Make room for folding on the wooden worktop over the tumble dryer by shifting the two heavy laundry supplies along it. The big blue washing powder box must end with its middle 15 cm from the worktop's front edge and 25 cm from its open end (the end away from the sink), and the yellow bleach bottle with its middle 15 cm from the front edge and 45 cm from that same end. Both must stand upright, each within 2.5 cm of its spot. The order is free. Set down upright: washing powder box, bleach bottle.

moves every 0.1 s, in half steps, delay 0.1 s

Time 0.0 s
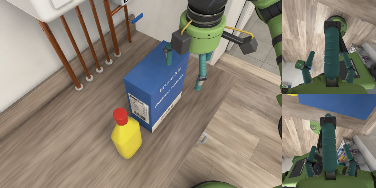C556 R525587331500600500490500599102e579563362 L501586235500600500490500599102e525556176

hold
R488500497502506501500
R468500495503516502500e504450479
R442498491505526503500e496424465
R422496485506536506500e479414454
R408494482506542509500
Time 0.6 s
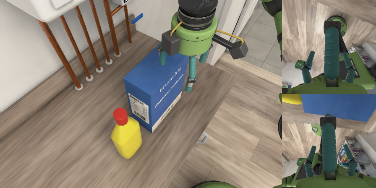C556 R519587330499600502500498600102e579557359 L501586235500600500490500599102e525556176

R403496483505546510500
R402498485504546509500
R404500488503546511500
R405504491503546511500
R404508496503546514500
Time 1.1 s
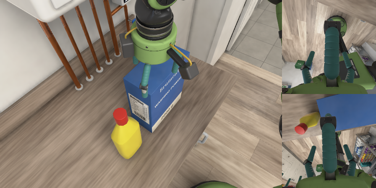C556 R499587327495600507533495594102e568542347 L501586235500600500490500599102e525556176

R407516499505544515500e437486462
R408524505507542516500e437502473
R420528508508538514500e440516487
R434528512506534513500e453518493
R457522509505524510500
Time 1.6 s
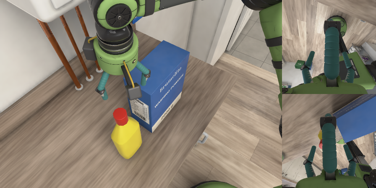C556 R480591327490598514561495579102e554539339 L501586235500600500490500599102e525556176

hold
R495504501
hold
hold
R496502502
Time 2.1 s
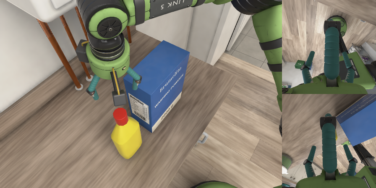C556 R476593328487598517568496574102e550540338 L501586235500600500490500599102e525556176

R481514507502510504500
R467528512505520508500e474512496
R453550520507532511500e462522498
R446566528509538512500e455526494
R448580536507542511500e453530493
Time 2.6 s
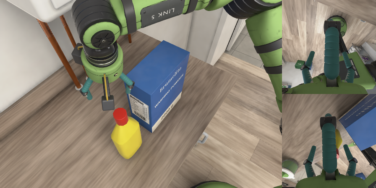C556 R470599330485597521577497564102e547542338 L501585235500600500490500599102e525556176

R456584538505544510500e454538498
R470586538503546507500e458542503
R483584536500548504500
R495578535497548498500
R505570531493546496500
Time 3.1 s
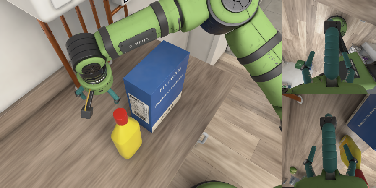C556 R462617338490595529594500534102e536550337 L501586235500600500490500599102e525556176

R513560524489544491500
R518554520488544488500
R525548517488542486500
R526542516487542483500
R528536512485542482500
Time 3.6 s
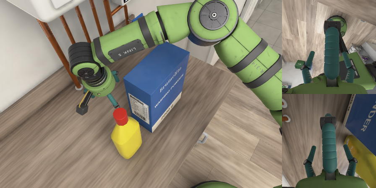C556 R466630343506597522600493501102e530557336 L501586235500600500490500599102e525556175

R530532512486542480500
R531530510486540480500
R533528511487540478500
R533526511489538479500
R531524510491534480500
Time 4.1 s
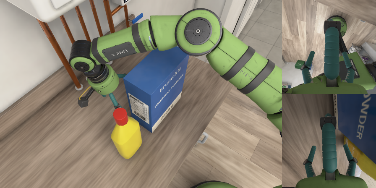C556 R472637346526596507593477472102e526564336 L501586235500600500490500599102e525556175

R527522509493528484500
R521518508497522486500
R513510506498514492500
hold
hold
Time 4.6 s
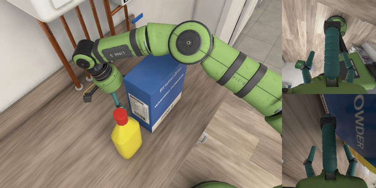C556 R477640348536593497584466457102e523570336 L501586235500600500490500599102e525556175

hold
R510500499498500496500
R522502499497502493500
R531502500496502491500
R532502501496502491500
R535502507
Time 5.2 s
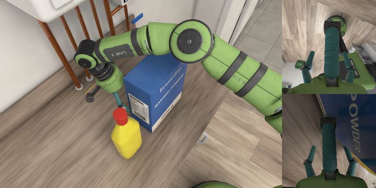C556 R480641347539592495582463457102e524570337 L501586235500600500490500599102e525556176

R539502512498500496500
R552502518
R564500525
R571500529
R571500529
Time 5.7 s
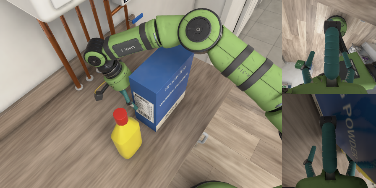C556 R488641350541591494581460457102e531568343 L500586235500600500490500599102e525556175

R569500528
R566500526
R564500525
R561500523
R551500520
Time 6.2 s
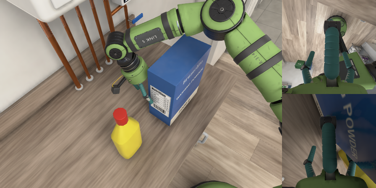C556 R502641355541591494581461457102e545566352 L500586235500600500490500599102e525556175

R540500515
R524500510
R515500507
hold
hold
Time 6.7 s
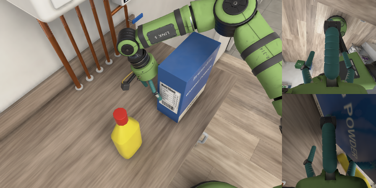C556 R508641358541591494581461457102e552567357 L500586235500600500490500599102e525556175

hold
R492492498499494502500
R473480491498486508500
R446462474497478517500
R428450456499474525500
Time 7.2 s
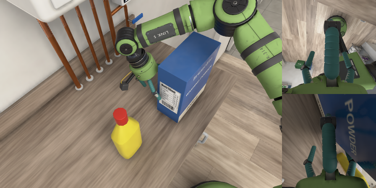C556 R506639357539592495584462461102e551566356 L501586235500600500490500599102e525556176

R421438438500474531500
R426430425502474532500
R442420418502478532500
R457416413502480527500
R471412412503484525500
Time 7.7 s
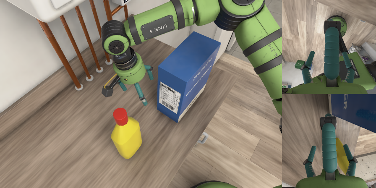C556 R491625343519598501596482478102e549558351 L501586235500600500490500599102e525556176

R481408411503486523500
R490406412501488517500
R493406411499492513500
R487416413497494510500
R476428415495496509500
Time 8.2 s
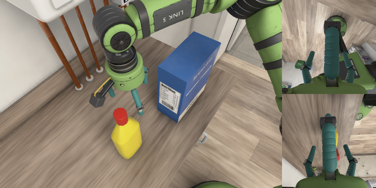C556 R488604324504600504599497487102e551547346 L501586235500600500490500599102e525556176

R466450428494498506500
R462470447495500504500
R472488469496502502500
hold
R497500498
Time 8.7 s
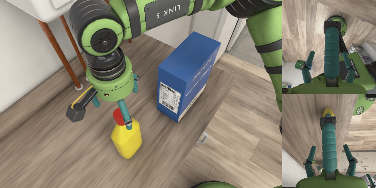C556 R481596311500600501599500487102e546541337 L500586235500600500490500599102e525556176

hold
hold
R498514499500500500460
R497528498500500500460
R495542497500500500461
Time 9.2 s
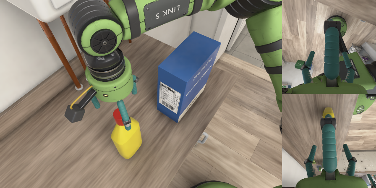C556 R481597310500600500599500487091e546541336 L501586235500600500490500599102e525556175

R493546496
R495542497
R496536495
hold
hold
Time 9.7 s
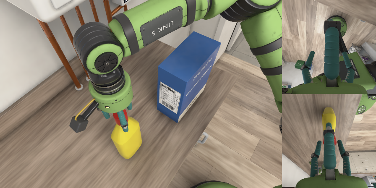C556 R480605310500600500599500487060e544543337 L501586235500600500490500599102e525556175

R500502500
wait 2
R500504500500500500460
R500506500500500500460
R500506500500500500460
R500504500500500500460
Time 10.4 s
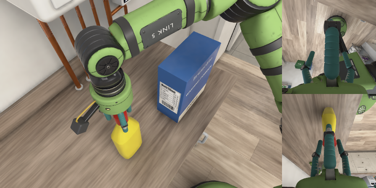C556 R480607309500600500599500487043e544543337 L501586235500600500490500599102e525556175

R500502500500500500490
R498500499500500500490
R497488501498500499490
R498472499
R498456499
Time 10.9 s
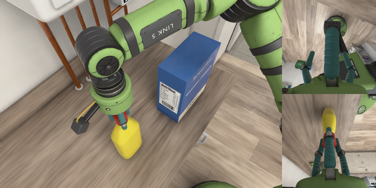C556 R480607310500600500599500487035e544543338 L501586235500600500490500599102e525556175

R502448497e505494496
R504454498e503498499
hold
hold
hold
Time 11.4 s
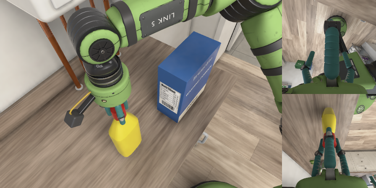C556 R480599310500600500599500487035e544543337 L501586235500600500490500599102e525556176

hold
hold
hold
R505492496
R505492496
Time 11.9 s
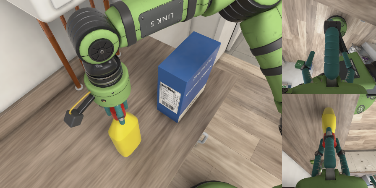C556 R480599310500600500599500487035e544543337 L500586235500600500490500599102e525556176

hold
hold
hold
R515494507
R528494515
R551494528
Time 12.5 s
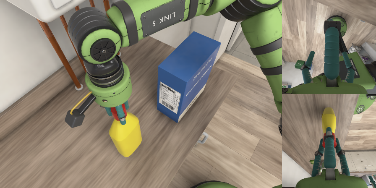C556 R481599310500600500599500487035e545543337 L500586235500600500490500599102e525556176

R566496538
R576502544
R576512544
R563524536
R545530525
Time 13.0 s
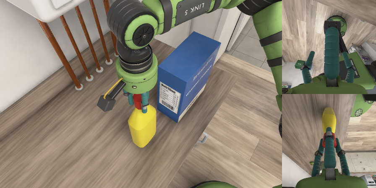C556 R495601318499600500599501487035e557547348 L501586235500600500490500599102e525556176

R527530514
R515524507
hold
R505502499
hold
